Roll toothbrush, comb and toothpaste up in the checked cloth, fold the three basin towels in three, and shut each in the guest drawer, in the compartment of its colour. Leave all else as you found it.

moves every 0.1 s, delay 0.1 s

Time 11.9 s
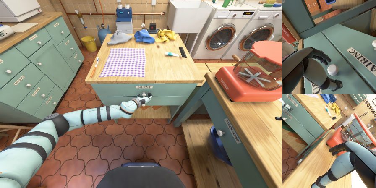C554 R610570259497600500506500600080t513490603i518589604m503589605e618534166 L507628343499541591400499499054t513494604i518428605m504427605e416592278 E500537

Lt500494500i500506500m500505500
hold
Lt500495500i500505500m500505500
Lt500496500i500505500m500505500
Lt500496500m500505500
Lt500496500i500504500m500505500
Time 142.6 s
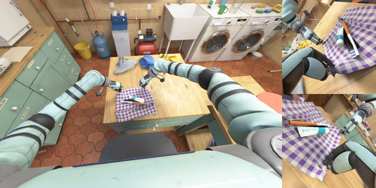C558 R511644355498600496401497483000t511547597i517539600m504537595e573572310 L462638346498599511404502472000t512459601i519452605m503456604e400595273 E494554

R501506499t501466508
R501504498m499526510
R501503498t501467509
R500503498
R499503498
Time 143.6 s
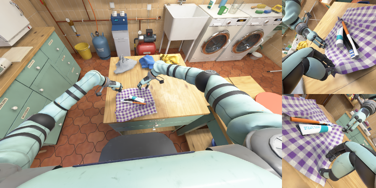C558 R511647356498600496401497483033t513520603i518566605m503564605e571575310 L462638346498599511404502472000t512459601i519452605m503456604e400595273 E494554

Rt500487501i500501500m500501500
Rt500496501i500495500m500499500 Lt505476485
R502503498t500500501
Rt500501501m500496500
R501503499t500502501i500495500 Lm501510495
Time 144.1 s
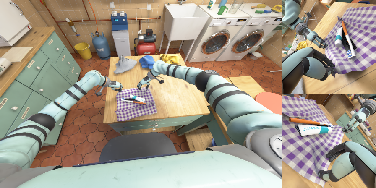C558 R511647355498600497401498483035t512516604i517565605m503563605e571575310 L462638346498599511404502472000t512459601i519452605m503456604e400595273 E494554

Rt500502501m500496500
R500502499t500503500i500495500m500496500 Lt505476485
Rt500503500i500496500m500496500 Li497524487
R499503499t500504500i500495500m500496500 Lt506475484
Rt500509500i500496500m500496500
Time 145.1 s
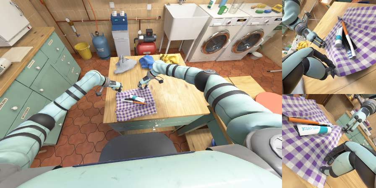C558 R510647355498600497401498483013t513526605i518552605m503552605e570575310 L462638346498599511404501472000t511459601i519456605m501457604e400595273 E494554

Ri500495500m500496500
Rt500505500i500495500m500496500 Lt507475484m503511494
Rt500506500i500495500m500495500
Rt500506500i500495500m500495500 L500499499
Rt501507499i500494499m500495500 Lm500513493
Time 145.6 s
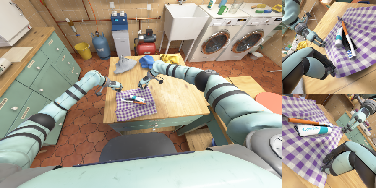C558 R510647355498600497401498483004t512529605i518545606m503546605e570575310 L461638346498599511404502472000t511458601i518457605m505455605e400595273 E494554

Rt501508499i500494499m500495500 Li497521488
Rt501508499m500495500
Ri500496499m500496500
Rt501508499
Rt501508498m500498499
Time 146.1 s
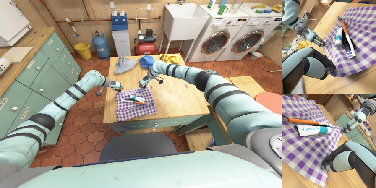C558 R510647355498600497401498483000t512534606i519541605m503539606e570575310 L462638346498599511404502472000t511458601i519457605m506455606e400595273 E494554

R500502498t502516494i498491496m501495497
R500499498501500500500t503525490i497485493m501492496
R500496497502500501500t503525490i497484492m501492496
R501491497502500501500
R501488497502500501500
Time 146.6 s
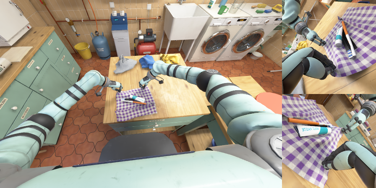C558 R510646354497600498401497483000t511538605i518539605m504538605e572574309 L462638346498599511404502472000t511458601i519457605m506455606e400595273 E494554

R501488495503499501500
R502487494504500501500e512489501
R502487494505500501500t502498500i500503501m500504500
R502488494504500501500
hold
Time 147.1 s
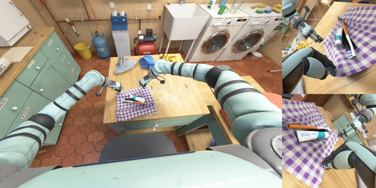C558 R510640353496600506402497483000t511538605i518542605m503539605e579569309 L462638346498599511404502472000t511458601i519457605m506455606e400595273 E494554

R501497498t501501499i499498499
Rt502507497i499494498m500499499
Rt502511496i499492497m500498499
Rt503515494i499490496m501496498
Rt502512495
Rt502509497i499492497m500498499
Rt502510496m500498499
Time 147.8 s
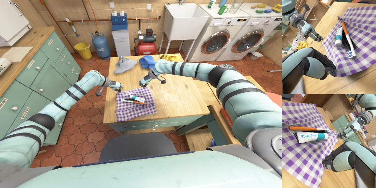C558 R511639352496600506402497483000t511539604i518542605m504540604e581568309 L462638346498599511404502472000t511458601i519457605m506455606e400595273 E494554

hold
Rt502502499i499498499m500501500
hold
Rt502503499i499497499m500499500
Rt503511496i499493497m500497499
Rt503513496i499493497
Rt502510496i499493497
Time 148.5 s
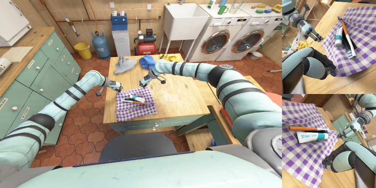C558 R511639352496600506402497483000t511538604i518541605m503540605e581568309 L462638346498599511404502472000t511458601i519457605m506455606e400595273 E494554

Rt503511496i498492497
Rt502507497i499494498
Rt503509497i499493497
Rt502504499i499496499m501499500
Rt502502500i499498499m501500500
Rt502506498i499495498m501498499
Rt502508497i499493497
Rt502509496i499492497m500497498
Rt502509496
Rt502510496i499492497
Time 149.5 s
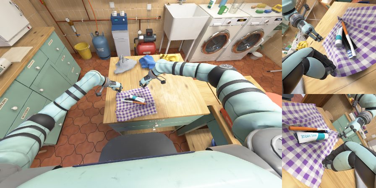C558 R511639352496600506402497483000t511539604i518542606m504541605e581568309 L462638346498599511404502472000t511458601i519457605m506455606e400595273 E494554

Rt503511496i498491496m500496498
Rt503510496m500497498
Rt502508497i498493497
Rt503509496
Rt503510496i500491496
Rm501496498
Rt503512495i499490496
Rt503512495
Rm500495498
Rt502508496i498493497m500496498
Rt502506498i498495498m500497499
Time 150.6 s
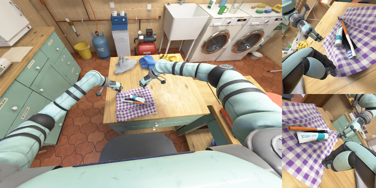C558 R511639352496600506402497483000t511541603i518540605m504541605e581568309 L462638346498599511404502472000t511458601i519457605m506455606e400595273 E494554

Rt502505498
Rt503509497i499493497m500496498
Rt503506498i500494498m500497499
Rm500498499
Rt503503499i499497499
Rt502497501i499501500m500501500
hold
Rt502503499i499497499m501499499
Rt503506498i499496498m501498499
Rt503507498i499495499m501497499
Rt503510496i499493497m500496498
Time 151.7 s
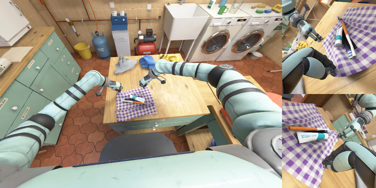C558 R511639352496600506402497483000t511539604i518542605m504542605e581568309 L462638346498599511404502472000t511458601i519457605m506455606e400595273 E494554

Rt503512495i499491496m500495497
R500499500t503509496i499493497m500496498
R499500503498501500500t503502499i500501500m500501499
R498501505496502500500t503498501i501506502m500502500
R498501506496502499500t503489501i501512502m500509500
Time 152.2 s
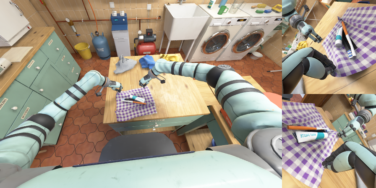C558 R510640353496600504401497484000t510539603i517539604m503543605e579569309 L462638346498599511404502472000t511458601i519457605m506455606e400595273 E494554

R498501506496502499500t503494501i500506501m500503500
R499501507496503499500t502490501i500508500m500507500
R500501506496502500500t501489500i500512500m500509500
R500501503498501500500t500484500i500517500m500514500
R501502501t500482500i500520499m500518500
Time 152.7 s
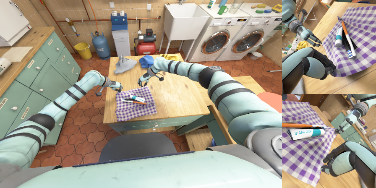C558 R510641357497600496401496488012t513527605i517551606m503553605e573571310 L462638346498599511404502472000t511458601i519457605m506455606e400595273 E494554

R501502499t500482500i500519499m500517500
R501502499
R501503499
R501504499
R500507498
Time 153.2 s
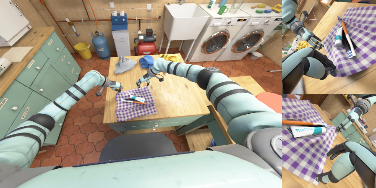C558 R510644357497600496401497488052t512507605i518572605m503572605e571572310 L462638346498599511404502472000t511458601i519457605m506455606e400595273 E494554

R500508498
R500506498
R500504499
R500503499
R501504499
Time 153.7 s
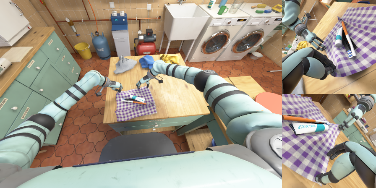C558 R510647357497600496401497488054t513506605i518573605m503572605e569575310 L462638346498599511404502472000t511458601i519457605m506455606e400595273 E494554

hold
R501504499
hold
hold
Rt500503500i500499500
Rt500507500i500496500m501498500
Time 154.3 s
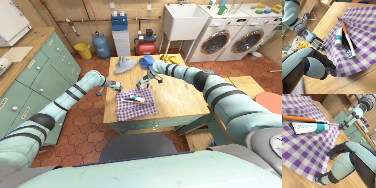C558 R510647358498600497401498488054t513505604i518573605m503572605e569575310 L462638346498599511404502472000t511458601i519457605m506455606e400596273 E494554

R501503498t500504500i500497500
R500503498t499506500i500495500m500495500
R499503498i500495500m500495500
Ri500495500m500495500
R498503497t500501500i500495500m500495500
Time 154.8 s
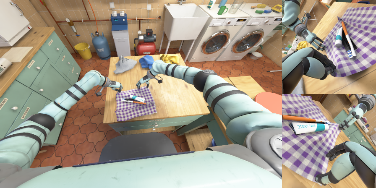C558 R509647357498600497401498488048t513506604i517567605m503567605e568575310 L461638346498599511404502472000t511458601i519457605m506455606e400596273 E494554

Ri500495500m500495500
R499503498i500495500m500495500
R499503499i500495500m500495500
R499503498i500495500m500495500
R499503498i500495500m500495500
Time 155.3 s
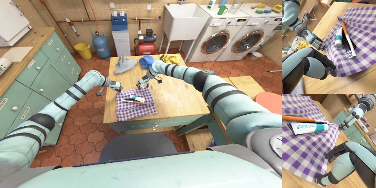C558 R509647357498600497401498488044t513504604i517560605m504560605e568575310 L462638346498599511404502472000t511458601i519457605m506455606e400596273 E494554

R499503498i500495500m500495500
R499503498i500495500m500495500
Ri500495500m500495500
R500503498i500495500m500495500
R500503498i500494500m500495500
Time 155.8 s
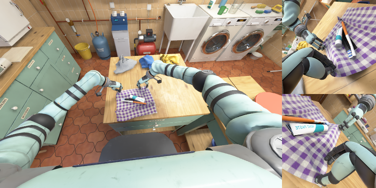C558 R508647357498600496401497488037t513504604i517555606m504553605e568575310 L462638346498599511404502472000t511458601i519457605m506455606e400596273 E494554

R500503499i500494500m500495500
R500503499i500494500m500495500
Ri500498500m500495500
R501503499m500494500
Ri500500499m500494499
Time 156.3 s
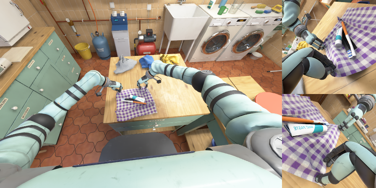C558 R507647357497600496401496488030t513505604i518550606m504546606e567576310 L462638346498599511404502472000t511458601i519457605m506455606e400596273 E494554

Rm500494499
Rt500506500i500497499m500498499
Rt500514500i500492498m500498499
Rt501522498i499487496m500497498
Rt501526496i499486495m500495497
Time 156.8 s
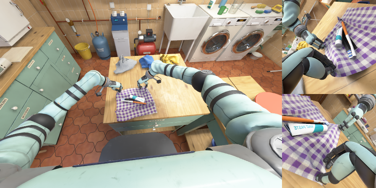C558 R507647357498600496401497488022t513509604i518546605m504540604e567575310 L462638346498599511404502472000t511458601i519457605m506455606e400596273 E494554

Rt502523496i499489496m501494498
Rt501515496i500492497m501493498
Ri500493498
Rt501513496i499491497
Rt501515496
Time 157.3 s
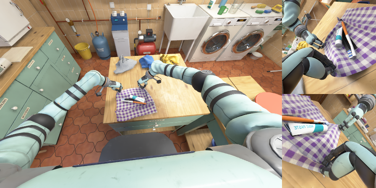C558 R507648357497600496401497488000t513524603i519537602m504534603e567576310 L462638346498599511404502472000t511458601i519457605m506455606e400595273 E494554

Ri497492497
Rt501517495i498491496m501497498
hold
Rt502519494i498490495
hold
Rt503527490i498486491m501495497
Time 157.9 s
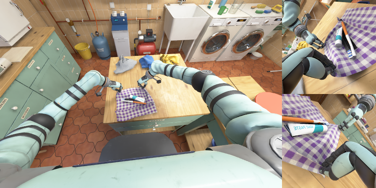C558 R507647357497600496401497488000t513523604i517534603m503534603e567576310 L462638346498599511404502472000t511458601i519457605m506455606e400596273 E494554

R503502499t504534485i497482488m501492495
R504502500t504534484
R504502500t504534483m501491494
R504502499t504534483i496480487
hold
hold
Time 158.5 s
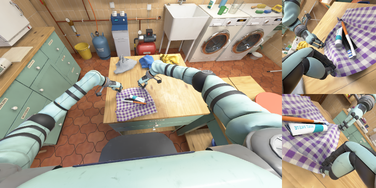C558 R508647357497600496401497488000t513524604i517535603m504534603e568576310 L462638346498599511404502472000t511458601i519457605m506455606e400596273 E494554

Rt504535483
hold
hold
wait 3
R502498498501500500500
R502494496502499500500
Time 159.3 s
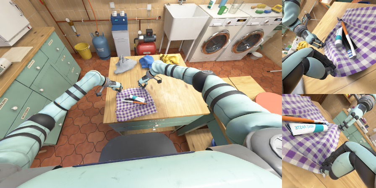C558 R508647357497600496401497488000t513524604i517535603m504534603e568576310 L462638346498599511404502472000t511458601i519457605m506455606e400596273 E494554

R501492496502498500500
R502490495502499500500e508491502
R502488493503499501500
R503487492504498501500
R503487492505497501500
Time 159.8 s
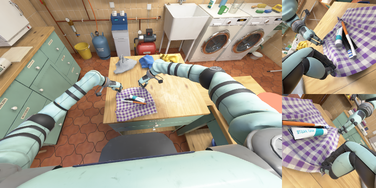C558 R509643355497600502401497486000t513526604i518536603m504534603e574571310 L462638346498599511404502472000t511458601i519457605m506455606e400595273 E494554

R503488492504498501500
R502492494502499501500
hold
hold
hold
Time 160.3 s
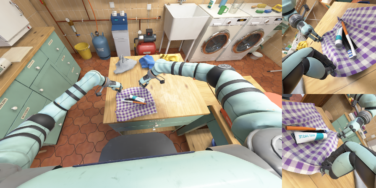C558 R509639353495600507402497483000t513526604i518536603m504534603e579568310 L462638346498599511404502472000t511458601i519457605m506455606e400595273 E494554

hold
R502493494502500500500 L501494494502501501500
R503488489504500501500 L502489489504501501500
R502486487504500501500 L502487488505500501500
R501486487504500501500 L502487489505500501500
R502486488504499501500 L502487489504500501500
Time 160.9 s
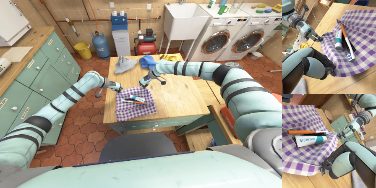C558 R510635349495599511402497483000t513526604i518536603m504534603e584565309 L462635343497599516404502473000t511458601i519456605m506455606e397595270 E494554

R503487489504499501500 L502488488504500501500
R503490488504500501500e510488498 L502489488504500501500
R503492487504500501500e509488498 L503490488504500501500
R503491487504500501500 L503491487504500501500
R504491487504500501500 L503492487504500501500
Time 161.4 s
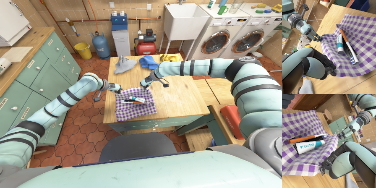C558 R511630343493598520402496482000t513526604i518536603m504534603e591558307 L463629337495597525404502473000t511458601i519456605m506455606e393595266 E494554

R504491486504500501500 L503492487504500501500
R503492486504500501500 L504492486505500501500
R504494486505500501500 L504494485505500501500
R503495486506500502500 L504497485506501501500
R503496485506500502500 L504498485506501502500t506474483
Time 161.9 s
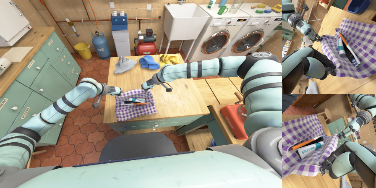C558 R513626337491595528402496482000t513526604i518536603m504534603e596552305 L465625330493594533404503473000t511458601i519456605m506454606e391596261 E494554

R504496485506500501500 L503497486506500502500
R502497490504499501500 L502497491
L501498497501500500500
R500499499500500500500
hold
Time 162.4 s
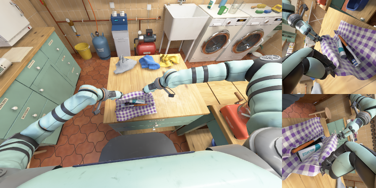C558 R514625332489593536402495481000t513527604i518536603m504534603e601553303 L466624325492591541404503474000t511458601i519456605m506454606e390599257 E494554

L500499499
hold
hold
hold
hold
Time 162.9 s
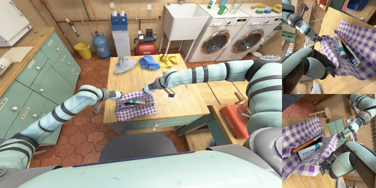C558 R514625332489593536402495481000t513527604i518536603m504534603e601553303 L466624325492591541404503474000t511458601i519456605m506454606e390599256 E494554

R500498499
hold
hold
hold
hold
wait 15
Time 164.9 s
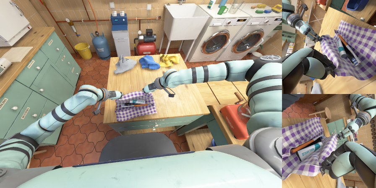C558 R514624332489593536402495481000t513527604i518536603m504534603e601553302 L466624325492591541404503474000t511458601i519456605m506454606e390599256 E494554

hold
hold
hold
hold
hold
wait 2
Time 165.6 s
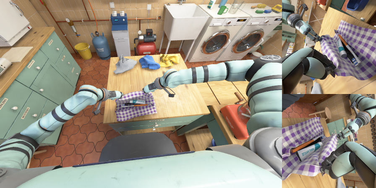C558 R514624332489593536402495481000t513527603i518536603m504534603e601553302 L466624325492591541404503474000t511458601i519456605m506454606e390599256 E494554

hold
hold
hold
hold
hold
